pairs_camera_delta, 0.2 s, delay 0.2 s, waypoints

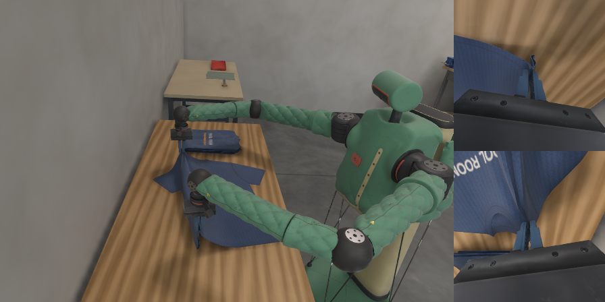R -244 -4 1672, -6 88 48, -97 6 -23, 6. L -104 285 1151, -6 88 47, -97 6 -23, 7. Base. Camera 910, 6 -88 -47

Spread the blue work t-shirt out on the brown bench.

R: position x=+2 y=-27 z=-15 rotation rx=-0.2 ry=-0.6 rz=-0.2 grip=-1 | L: position x=+2 y=-27 z=-15 rotation rx=+0.0 ry=-0.6 rz=-0.2 grip=-1
